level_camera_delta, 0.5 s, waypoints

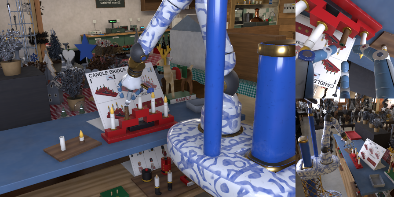R -100 362 1189, -26 85 46, -86 1 -50, 38, tips 0 -27 146, 23 14 146, -24 14 147. Base. Camera 547, -1 29 96, 100 3 0

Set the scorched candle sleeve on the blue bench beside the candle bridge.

R506515509500501499499t500501501i499500501m500500500 B500500500
